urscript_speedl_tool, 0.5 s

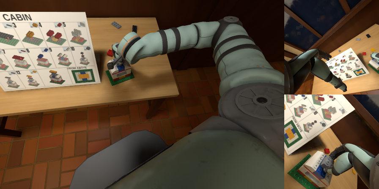R -60 450 370, -5 100 6, -45 -8 89, 27, tips 12 20 104, 17 59 105, 4 60 105. L -186 92 248, 0 100 0, 49 0 -87, 81, tips 13 10 103, 18 -89 104, 3 -90 105. Base. Head -30 55. Camera 1271, 10 91 41, 99 -11 0

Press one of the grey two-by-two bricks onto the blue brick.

speedl(in_tool([0.000, 0.000, 0.010, 0.00, 0.01, -0.01]), a=5) # right
rq_move(219) # right
set_thumb([0.000, 0.000, 0.000]) # right
set_index([0.000, 0.000, 0.000]) # right
set_middle([0.000, 0.000, 0.000]) # right
speedl(in_tool([0.000, 0.000, 0.000, 0.00, 0.00, 0.00]), a=5) # left
rq_move(0) # left
set_thumb([0.000, 0.000, 0.000]) # left
set_index([0.000, 0.000, 0.000]) # left
set_middle([0.000, 0.000, 0.000]) # left
set_base([0.000, 0.000, 0.000])
set_head([0.00, 0.00])
